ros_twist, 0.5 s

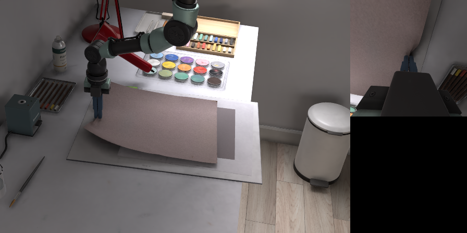R 219 -237 20, -1 0 -100, 79 -61 -1, 2. Camera 860 1009 1044, -50 -64 -59, -82 57 8

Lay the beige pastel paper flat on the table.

twist: {linear: {x: -0.034, y: 0.026, z: 0.173}, angular: {x: -0.01, y: 0.00, z: 0.00}}
gripper: {position: 0.005}
